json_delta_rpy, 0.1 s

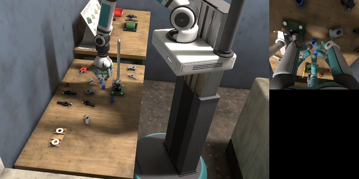R 399 -239 88, 0 1 -100, 47 -88 -1, 24, tips 0 -21 145, 18 -6 144, 12 16 144, -11 15 144, -19 -6 144. Base. Camera 618 1004 937, -26 -76 -60, -96 28 6

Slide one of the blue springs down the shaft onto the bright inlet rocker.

{"arm": {"position": {"x": 0.1, "y": 0.2, "z": -1.8}, "grip": 0.21}}
